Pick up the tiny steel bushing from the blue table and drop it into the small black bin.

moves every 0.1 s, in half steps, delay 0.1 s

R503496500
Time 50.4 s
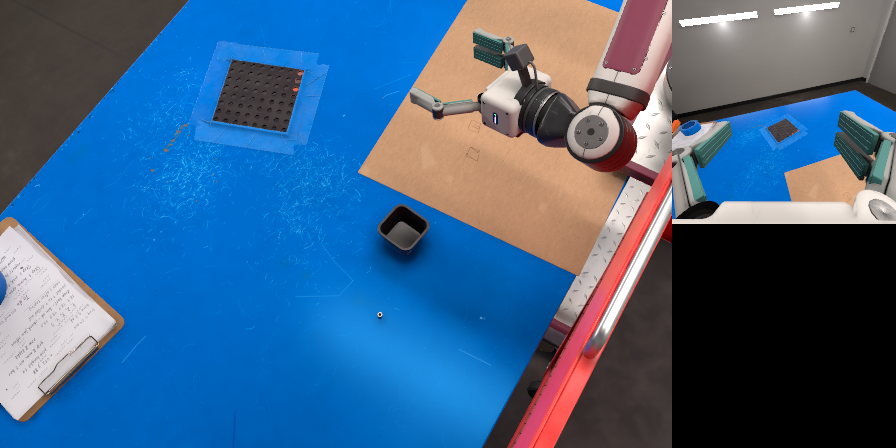C563 R528736427429527565569511571120e608685460

R501504494499498498500
R496516485499494496500
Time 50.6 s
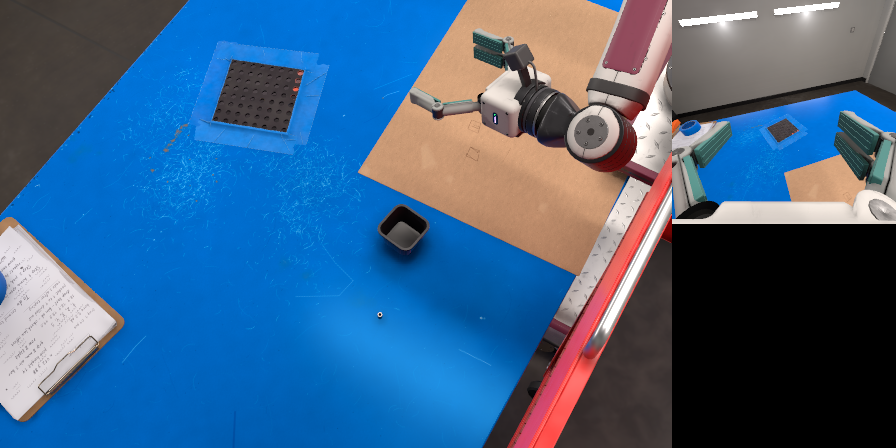C563 R528736426429528565569511571120e608685460

R490530475501486492500
R483546462502478486500
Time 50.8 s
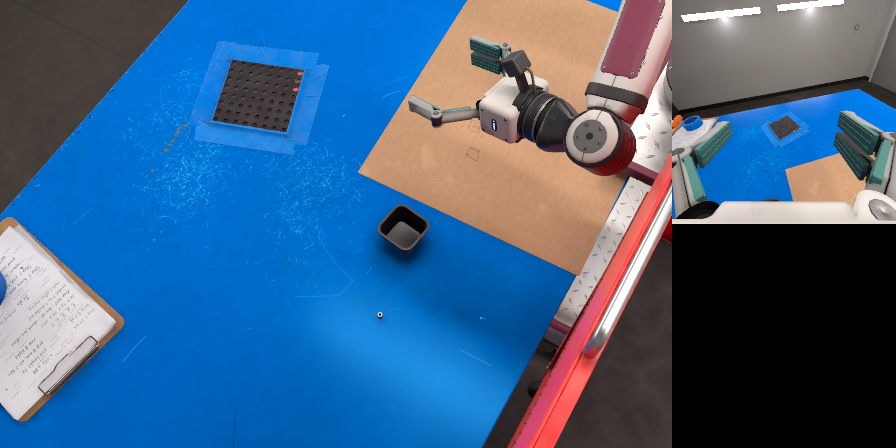C563 R526740423427530561566509575120e606686459

R480554455501472482500
R480556455501470479500
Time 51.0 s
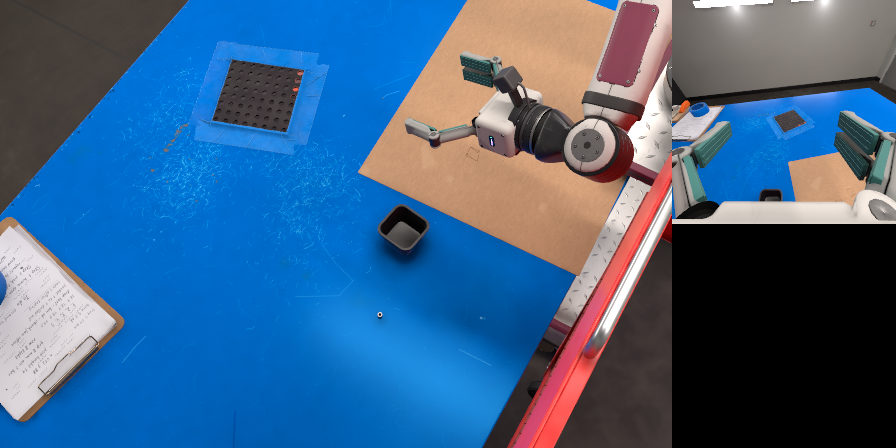C563 R524746418423535554558504581120e604688458

R483552458501468479500
R484550459501468479500
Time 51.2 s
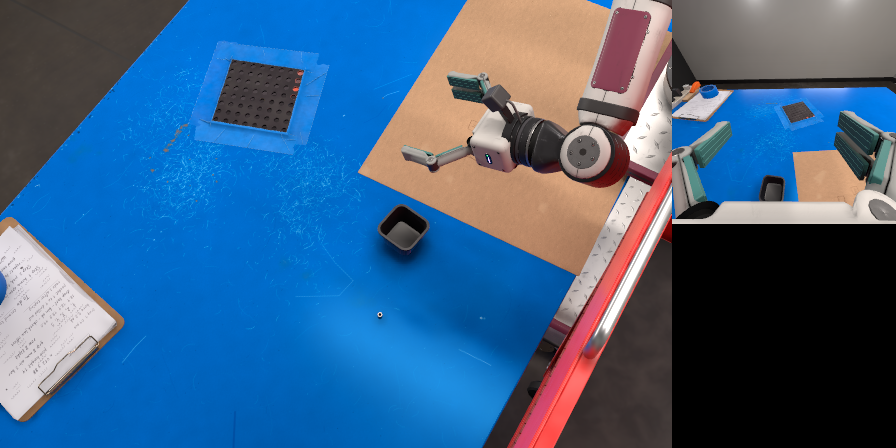C563 R522752413420541545549499587120e602689459

R486548463500468480500
R485546464500468480500
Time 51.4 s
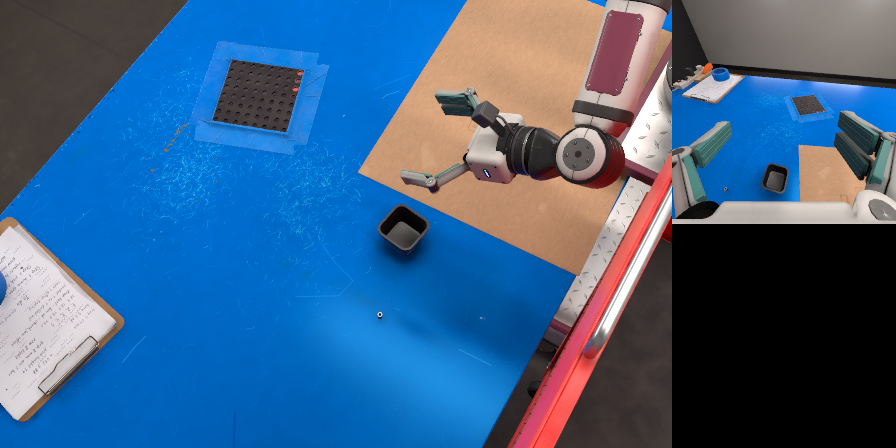C563 R520758409419547536538495592120e600690460

R486544465501468479500
R486544465501468479500
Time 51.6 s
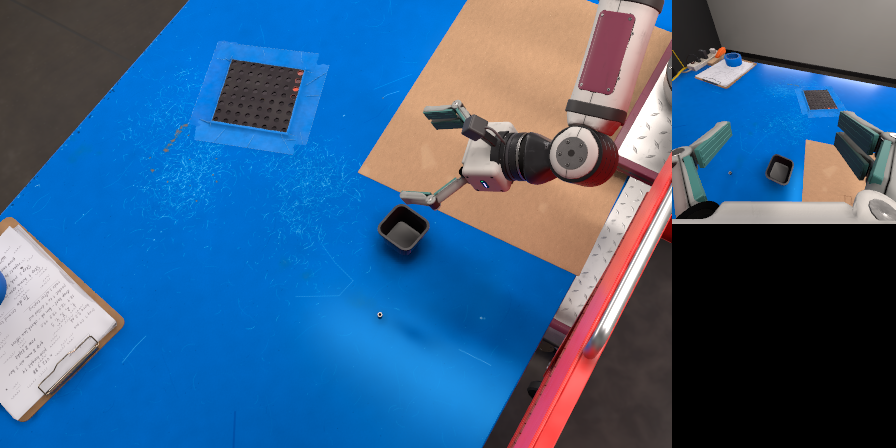C563 R518764405419553527526491596120e598691461

R486544465500468480500e472518522
R487544467500470480477
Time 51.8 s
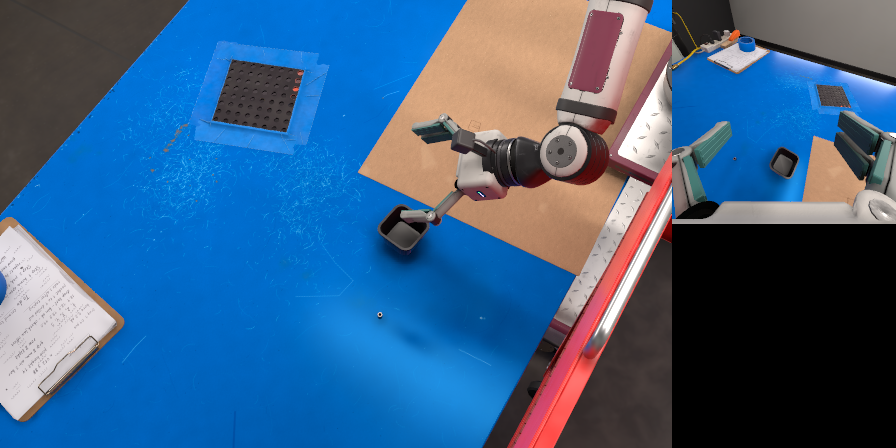C563 R516769401421559517514490598120e595693463

R488544469501470479500
R488542469501468479460
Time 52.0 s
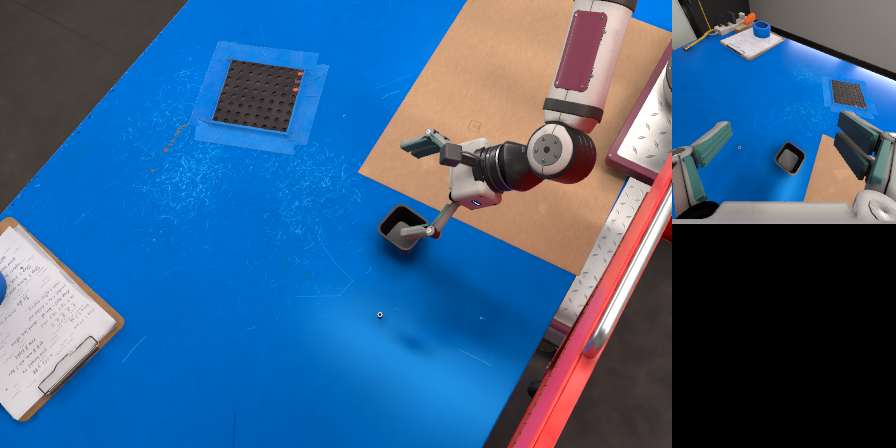C563 R515774397425565509502488599107e591696465

R487544470501468479468
R488546469500468480470
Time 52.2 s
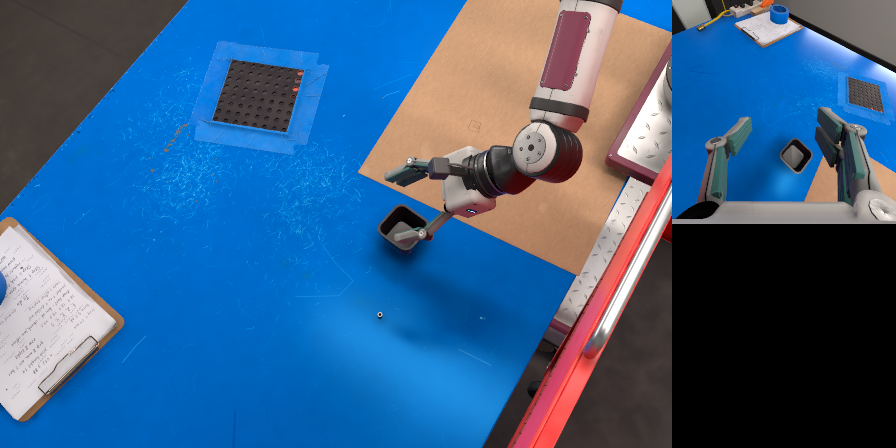C563 R513780394430571501489488599075e588699467

R488548469500470480500
R488548469501470479466
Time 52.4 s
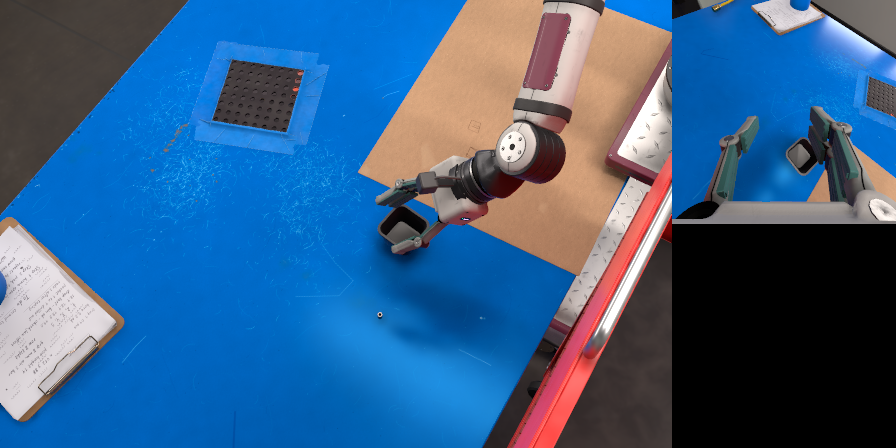C563 R512785390436576493477489597052e583703468

R487550470501468479500
R487554470500468480500
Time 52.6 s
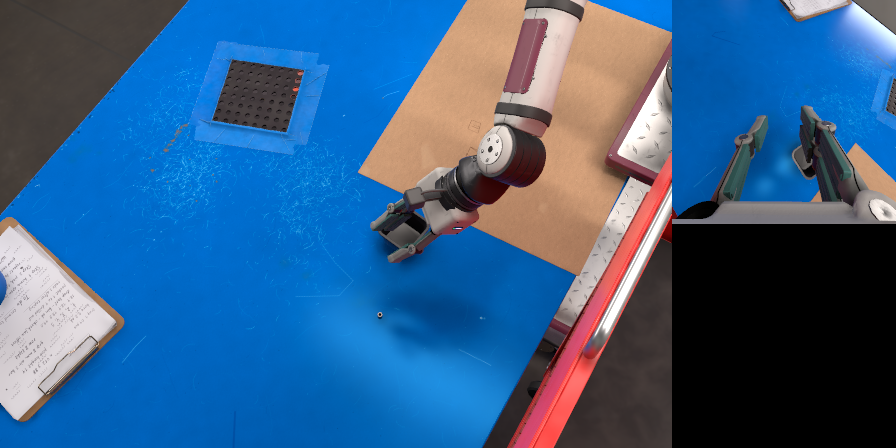C563 R510791386443581487464490593030e578708469

R487558470500470480500
R488562469501470479500
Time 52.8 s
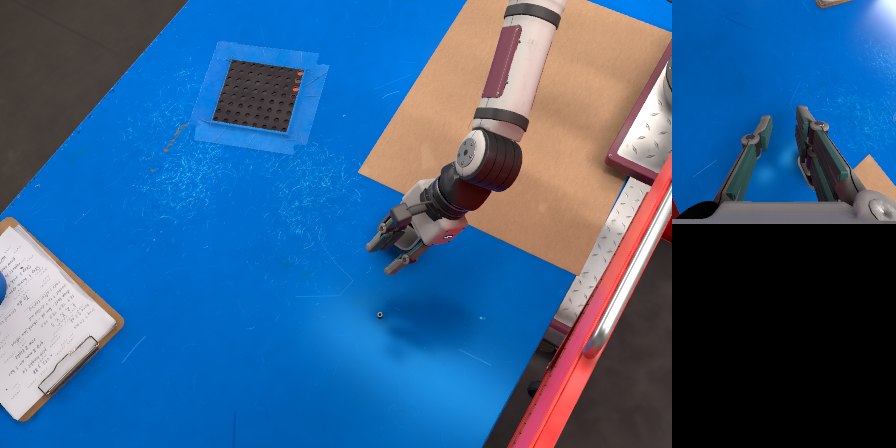C563 R508798383452585481453493588030e573715470

R489562476501472482500
R492556483500478487500
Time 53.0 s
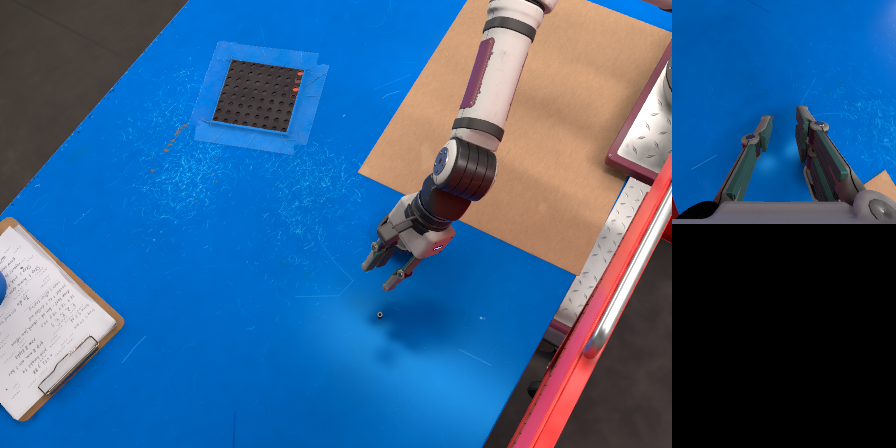C563 R507805380461589477444497583030e568724470

R494542489500484490500
R498528494499490493500
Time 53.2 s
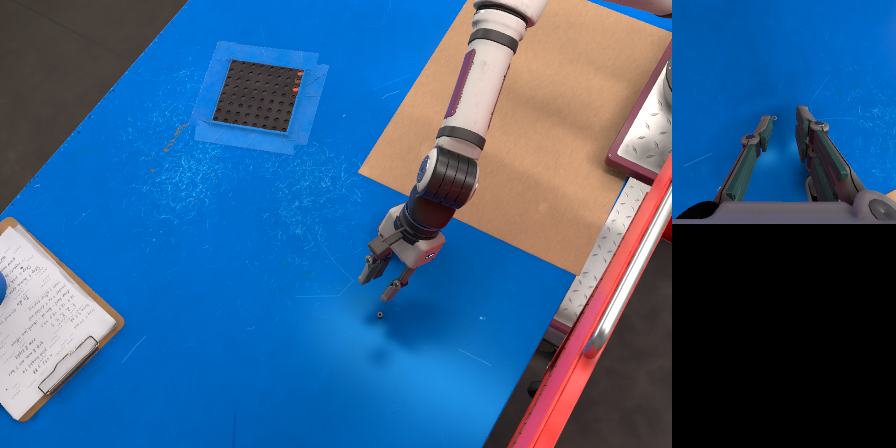C563 R506811378466591475438499579030e565730469

R500512500
R503502500500498500500
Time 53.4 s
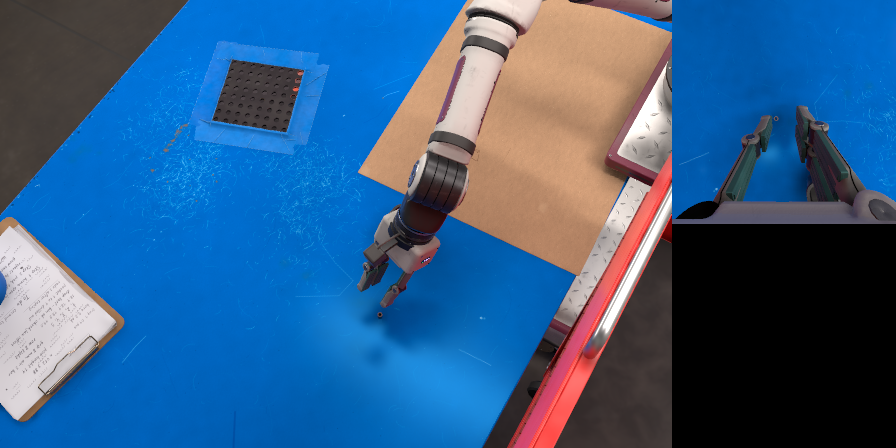C563 R505813378468591474437500578030e564731469

R503498500
hold
